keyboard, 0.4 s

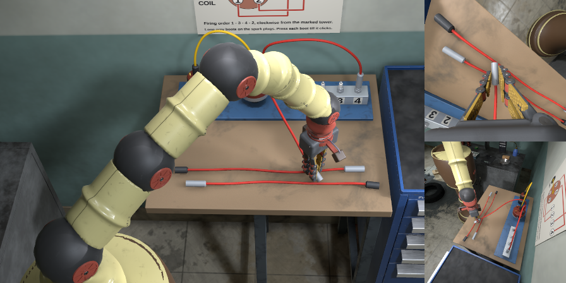R 171 1478 1024, -2 100 5, -82 2 -57, 16. Camera 2455, -6 79 61, 100 7 0

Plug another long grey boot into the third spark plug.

> d20 r29 w50 i9 e6 j3 x16
